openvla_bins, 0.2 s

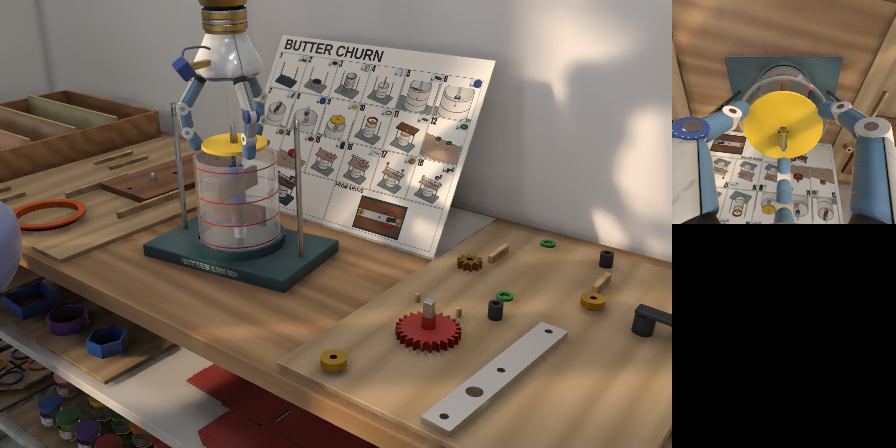R -143 -118 1039, 1 92 39, -50 -33 80, 86, tips 0 -52 147, 43 25 146, -44 25 147. Base. Camera 475, -1 -92 -39

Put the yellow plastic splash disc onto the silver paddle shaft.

128 132 130 128 128 128 127 128 128 128 128 128 128 128 128 128 128 128 128
